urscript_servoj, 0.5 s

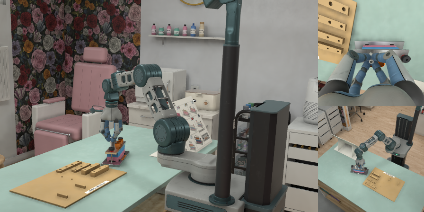R joints -3 23 31 83 0 67 93, 639 -144 970, 0 0 -100, -40 -92 0, 8, tips 0 -13 156, 14 0 156, 0 13 157, -12 0 157. Torso joints 593. Base. Camera -502 1385 1522, 49 -85 -20, -86 -50 3
servoj([-0.0502, 0.4050, 0.5327, 1.4465, -0.0023, 1.1663, 1.6243])
rq_move(243)
set_thumb([0.000, -0.013, 0.156])
set_index([0.014, 0.000, 0.156])
set_middle([0.000, 0.013, 0.157])
set_ring([-0.012, 0.000, 0.157])
set_torso([0.593])
set_base([0.000, 0.000, 0.0000])

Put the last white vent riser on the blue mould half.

servoj([-0.0535, 0.4077, 0.5480, 1.4620, -0.0022, 1.1350, 1.6247])
rq_move(255)
set_thumb([0.000, -0.005, 0.152])
set_index([0.001, 0.000, 0.148])
set_middle([0.000, -0.001, 0.149])
set_ring([0.002, 0.000, 0.149])
set_base([0.000, 0.000, -0.0002])
